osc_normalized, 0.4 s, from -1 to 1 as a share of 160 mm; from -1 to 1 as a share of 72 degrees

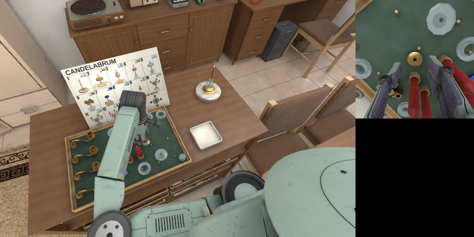R 596 218 70, 0 0 -100, -89 46 0, 48. Base. Camera 211 206 763, 52 -19 -83, -32 -95 2

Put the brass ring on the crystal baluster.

[0.000, 0.000, -0.229, 0.000, 0.000, 0.000, 0.20, 0.000, 0.000, 0.000]
